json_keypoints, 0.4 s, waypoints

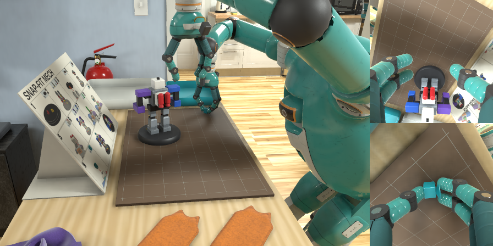R 396 -225 860, -2 2 -100, -85 53 3, 15, tips 0 -16 145, 12 16 146, -12 16 146. L 484 154 1099, -1 -1 -100, 90 44 -2, 49, tips 0 34 145, 12 -33 147, -12 -33 147. Base. Camera 512 914 1302, -2 -91 -41, -100 2 1
{"right": {"points": [398.9, -227.0, 979.6, 411.2, -234.2, 859.2, 381.4, -215.8, 860.2], "thumb": [0.0, -16.1, 145.1], "index": [11.5, 15.9, 146.3], "middle": [-11.5, 16.0, 146.3]}, "left": {"points": [485.9, 155.4, 1219.2, 515.1, 169.1, 1098.5, 453.1, 138.4, 1099.9], "thumb": [0.0, 33.6, 145.2], "index": [11.5, -32.8, 146.8], "middle": [-11.5, -32.5, 147.0]}, "base": [0.0, 0.0, 0.000]}

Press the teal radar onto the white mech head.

{"right": {"points": [398.6, -227.9, 982.6, 404.5, -231.2, 862.4, 387.5, -220.7, 862.9], "thumb": [0.0, 3.9, 135.5], "index": [11.5, -0.1, 140.2], "middle": [-11.5, 0.0, 140.3]}, "left": {"points": [485.9, 155.4, 1219.2, 515.3, 169.3, 1098.6, 452.9, 138.3, 1099.9], "thumb": [0.0, 33.5, 145.2], "index": [11.5, -33.0, 146.8], "middle": [-11.5, -33.1, 147.0]}}
